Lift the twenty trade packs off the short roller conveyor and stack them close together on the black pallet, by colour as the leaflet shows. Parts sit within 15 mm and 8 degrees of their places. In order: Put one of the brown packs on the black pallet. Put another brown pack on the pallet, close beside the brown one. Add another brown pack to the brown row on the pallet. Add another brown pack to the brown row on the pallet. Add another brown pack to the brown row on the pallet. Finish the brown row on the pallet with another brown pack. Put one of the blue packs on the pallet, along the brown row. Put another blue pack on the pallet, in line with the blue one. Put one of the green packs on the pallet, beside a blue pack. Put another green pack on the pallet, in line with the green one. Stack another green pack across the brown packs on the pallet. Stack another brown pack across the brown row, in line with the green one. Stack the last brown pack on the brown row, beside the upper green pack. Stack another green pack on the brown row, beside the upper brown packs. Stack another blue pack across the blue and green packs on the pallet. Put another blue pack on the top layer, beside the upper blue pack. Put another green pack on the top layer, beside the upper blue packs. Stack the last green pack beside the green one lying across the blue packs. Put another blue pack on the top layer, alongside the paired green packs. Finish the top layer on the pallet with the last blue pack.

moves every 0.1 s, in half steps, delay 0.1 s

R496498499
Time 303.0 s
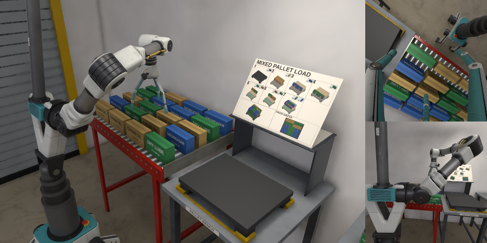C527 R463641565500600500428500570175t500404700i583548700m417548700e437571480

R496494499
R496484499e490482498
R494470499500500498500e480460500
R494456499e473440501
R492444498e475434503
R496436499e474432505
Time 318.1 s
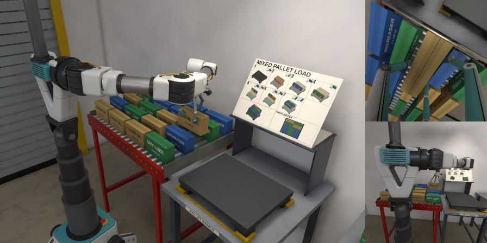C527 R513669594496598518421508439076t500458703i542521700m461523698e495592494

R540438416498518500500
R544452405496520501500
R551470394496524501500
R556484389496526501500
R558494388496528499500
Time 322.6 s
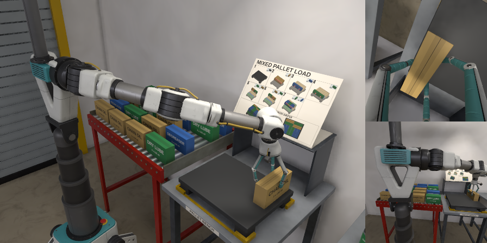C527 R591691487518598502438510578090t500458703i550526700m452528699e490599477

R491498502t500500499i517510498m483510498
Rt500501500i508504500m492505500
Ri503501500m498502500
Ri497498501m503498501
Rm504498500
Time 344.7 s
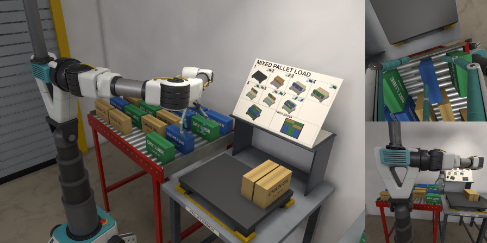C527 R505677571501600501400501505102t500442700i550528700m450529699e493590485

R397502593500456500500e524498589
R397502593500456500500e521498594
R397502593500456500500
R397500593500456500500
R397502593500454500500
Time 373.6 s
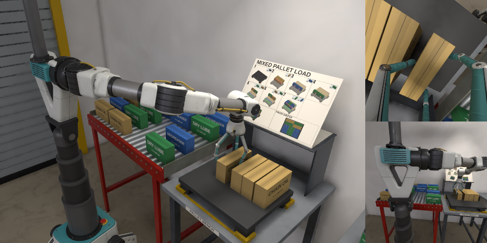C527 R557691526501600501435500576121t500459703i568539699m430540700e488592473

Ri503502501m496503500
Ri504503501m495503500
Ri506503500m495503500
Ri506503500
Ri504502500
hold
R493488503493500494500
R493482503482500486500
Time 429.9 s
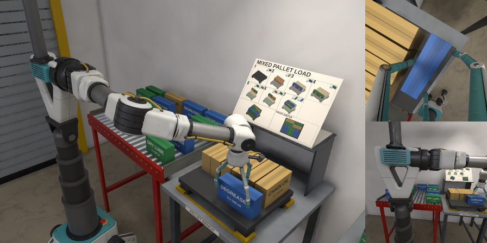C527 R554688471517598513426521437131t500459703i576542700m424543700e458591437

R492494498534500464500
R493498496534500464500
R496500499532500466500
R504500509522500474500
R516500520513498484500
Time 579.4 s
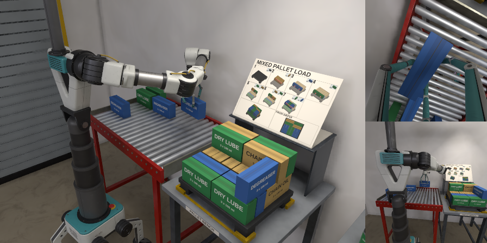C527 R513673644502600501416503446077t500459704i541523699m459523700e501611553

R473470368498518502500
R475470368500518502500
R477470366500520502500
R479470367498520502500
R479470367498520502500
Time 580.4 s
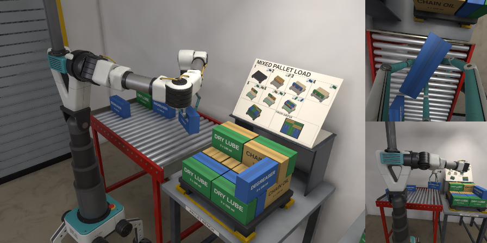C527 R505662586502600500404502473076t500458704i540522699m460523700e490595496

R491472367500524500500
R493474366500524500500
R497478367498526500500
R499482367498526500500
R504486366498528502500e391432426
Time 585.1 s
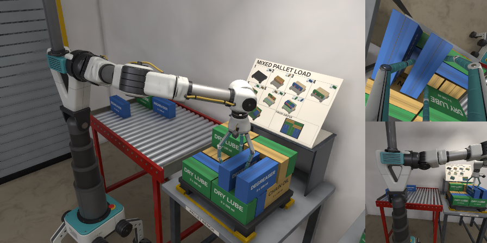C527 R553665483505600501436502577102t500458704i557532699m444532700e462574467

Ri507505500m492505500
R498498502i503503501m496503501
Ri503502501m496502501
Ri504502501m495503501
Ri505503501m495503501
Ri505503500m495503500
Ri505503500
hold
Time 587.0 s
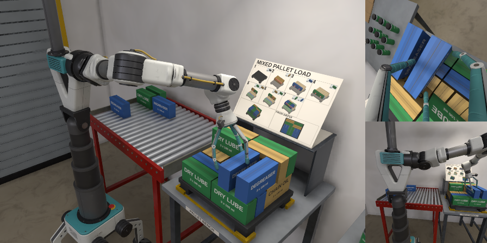C527 R554663483534586462444551566131t500459704i576543700m425543700e458563468

R508502491477502483500
R519500479486500489500
R522498472m499500500
R520498472
R514498481500500500500m498499499
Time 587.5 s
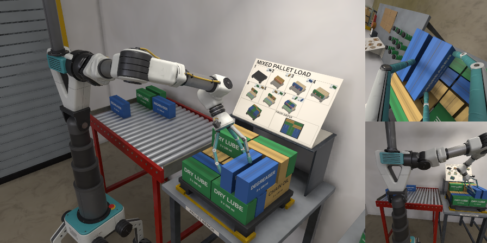C527 R557663479542577451450564558132t500459704i576544700m424545700e461564470

R506498491i499498500m499498499
R495494505m499497500
R487492514i499497500m500496500
R487492514i500498500m501498501
Ri501501500m501501501
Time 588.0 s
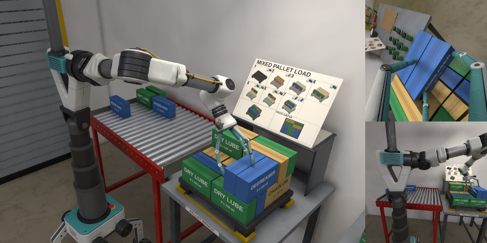C527 R558662478542577451450564558130t500459704i575542700m423541699e461563470

hold
Rm501502500
hold
R496494501t500484495i474485500m526486499
R492480507m526485500e497506495
R489462512
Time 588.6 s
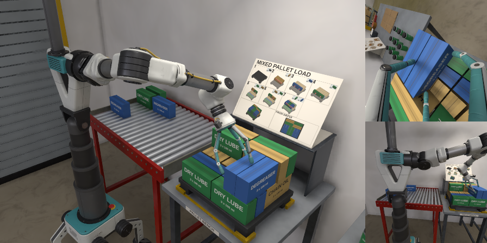C527 R557662479542577451450564558116t500450702i562535700m438536700e460563469

R483438523504500503500
R479422532509500508500
R476424546517498516500i499500500
R476436556524496521500
R478458565529494527500
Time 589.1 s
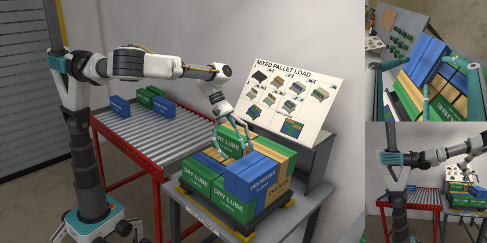C527 R553649486537582457446557562102t500443699i550529699m450529700e456560468

R479476569533494529500
R479488569537494530500
R479492569537494530500
R479494569537494530500
R479498571537494530500e531542509
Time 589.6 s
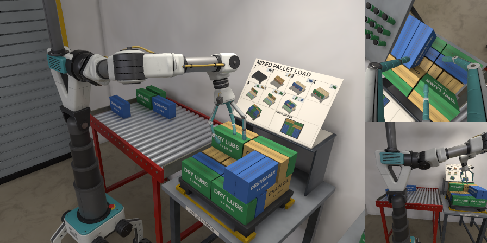C527 R548646502519596481434527570102t500443699i550529699m450529700e459565468

R479498571537494528500
R478500573537492528500
R475500581533490525500
R472500592528486520500
R465500607521482515500
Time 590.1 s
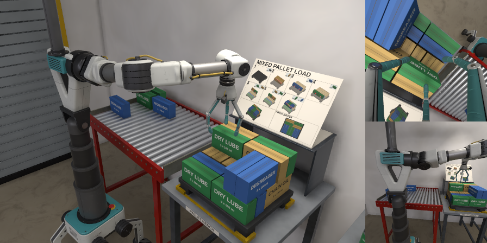C527 R542646520498600508427493568102t500443699i550529699m450529700e466572471

R463500619515478507500
R459500628508476502500
R458502632505474497500
R458502634503474496500
R460502633503472496500
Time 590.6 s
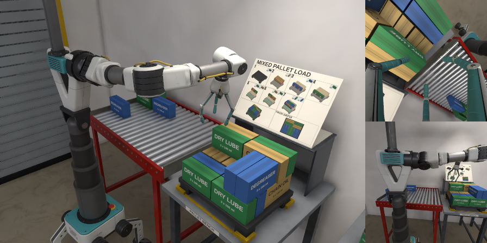C527 R534647548492599515417485554102t500443699i550529699m450529700e474579477

R460506633503472496500
R462510633503474495500
R462514633503474495500
R462516631503474495500
R462518631503474496500e554556585
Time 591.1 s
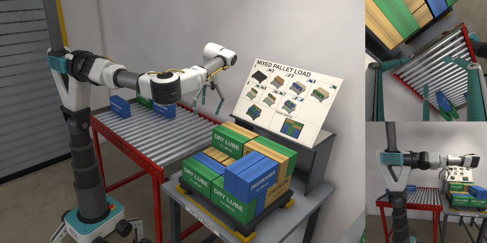C527 R526649577492599515407487536102t500443699i550529699m450529700e488593492

R462520631503472496500
R462520633503472495500
R462520633503472495500
R464520631503474495500
R466520632503474495500
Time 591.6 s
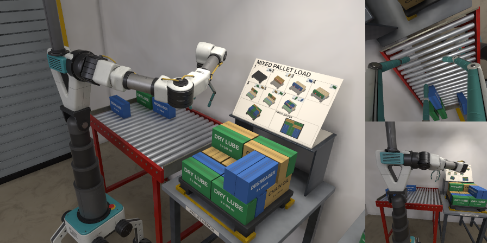C527 R518654606492598515402490515102t500443699i550529699m450529700e498604515

R466520632503474495500
R466520632503474495500
R466520632503474495500
R468520632503474495500
R468518632503474495500
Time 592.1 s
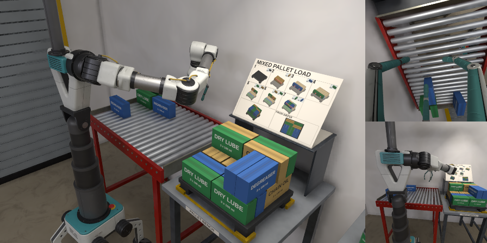C527 R512660635492598515400492495102t500443699i550529699m450529700e502611542

R468520632503474495500
R470520633503474495500
R470520633503474495500
R470518633503474495500
R470520633504472493500
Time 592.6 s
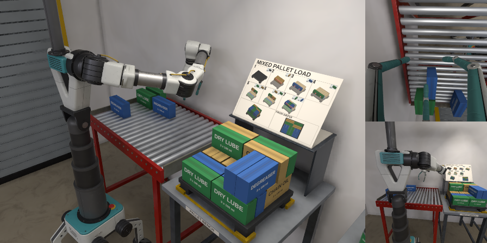C527 R506665665491599515403495475102t500443699i550529699m450529700e498612571

R472520633504474493500
R472520631504474493500
R473518629503474495500
R476518624503476495500
R480516604503480495500
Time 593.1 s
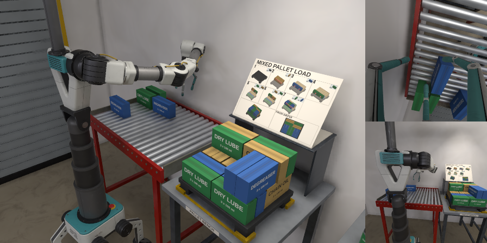C527 R500670694492599514410499455102t500443699i550529699m450529700e486608599

R484510578503484495500
R491504543
R494500517
hold
hold
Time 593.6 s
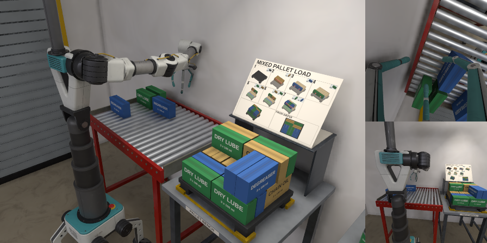C527 R498672707492599515415501448102t500443699i550529699m450529700e478605610

hold
hold
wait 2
R495498497
hold
hold
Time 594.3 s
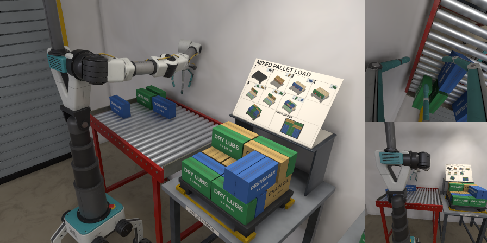C527 R498672707493599515415502448102t500443699i550529699m450529700e478605609

hold
B500501501
B499509505
B497523513
B494538522
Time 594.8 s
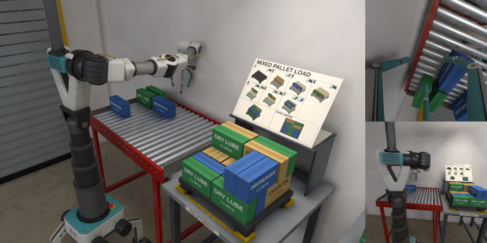C527 R494672710492598515416501446102t500443699i550529699m450529700e474605614

B492549529
B491554531
B492552530
B493543527
B495530520
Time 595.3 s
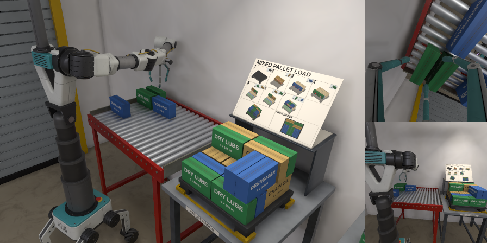C527 R450672739492599513422502437102t500443699i550529699m450529700e445605640

B497514510
hold
hold
R508498489502500502500
hold
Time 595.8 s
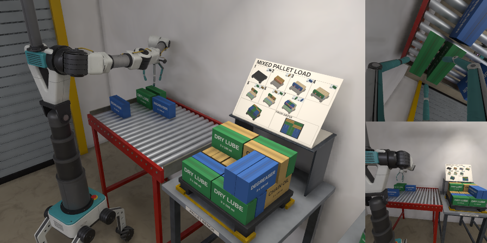C527 R449672740490599514423501436102t500443699i550529699m450529700e443605641

hold
hold
hold
hold
hold
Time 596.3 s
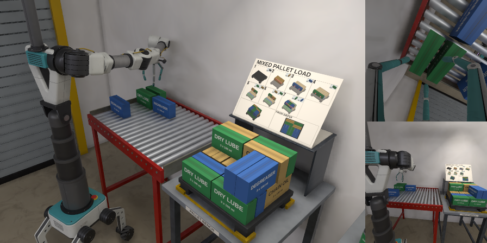C527 R446672741490599514423502436102t500443699i550529699m450529700e441605642

hold
R503516496 B500500500
R509532496
R509542496
R505540497
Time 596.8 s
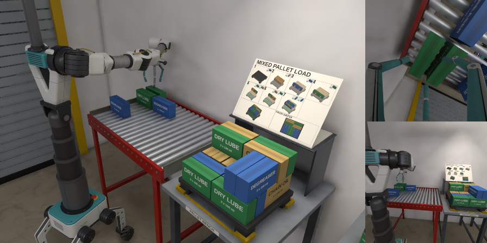C527 R448677741490599514423501436102t500443699i550529699m450529700e441607642

R500544498
R498550498
R496560499
R496562499
R498554500
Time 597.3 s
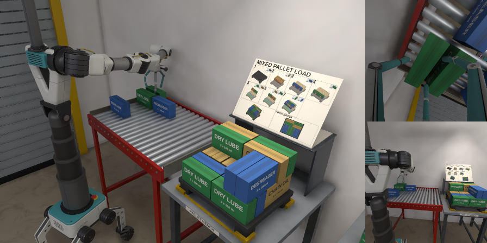C527 R448688741490599514423501436102t500443699i550529699m450529700e439612643

R498540498
R498522498
hold
hold
hold
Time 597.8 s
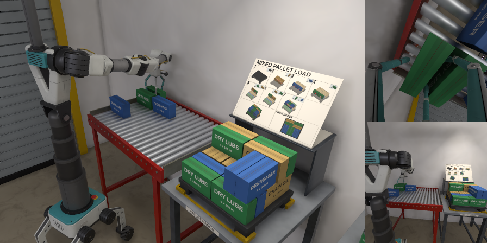C527 R449694741490599514423501436102t500443699i550529699m450529700e437614643

Rt500515501i491495500m509495500
Rt500514501
Rt500510502
Rt500509502
Rt500509502
Rt500511501
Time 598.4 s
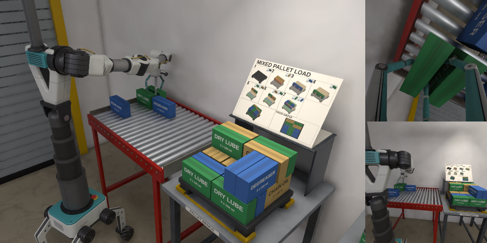C527 R449694741490599514423502436079t500457702i541524699m459524700e437614643

Rt500513500i499499500
Ri499497500m501496499
Ri498495500m502493499
Ri498492500m502490498
Ri498490500m502488499
Ri498488500m503486499
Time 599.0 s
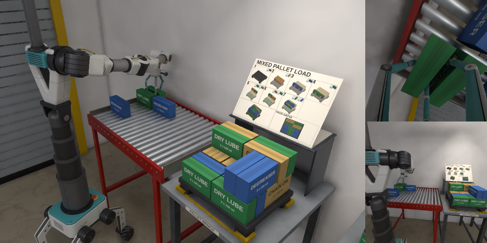C527 R449694741491599514423502436077t500461703i541525700m459525699e437614643

hold
R498492500
R498464500
R498426500
R496386499
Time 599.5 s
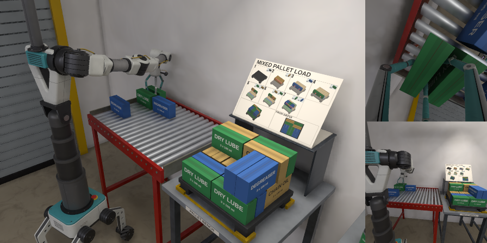C527 R449692741490599514423501436077t500458704i541522700m459522699e438612643

R496362497
R496360497
R496372497
R495414497
R496454497
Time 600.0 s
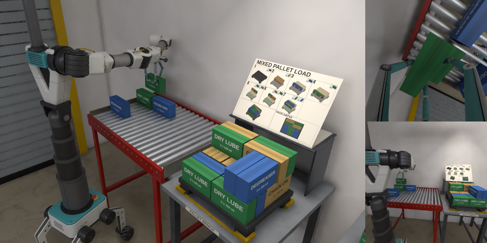C527 R449665741490599514423502436077t500458704i541522700m459522699e442600642

R496484497
hold
hold
R499490477500502500500
R504486452500504500500
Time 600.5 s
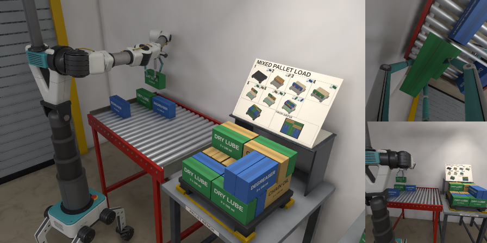C527 R449662741490599514423501436077t500458704i541522700m459522699e443600642

R509482418500508500500
R514480393500510500500
R516482375498512500500e580538390
R516486366498512500500e573536385
R516490364498512502500e565530383
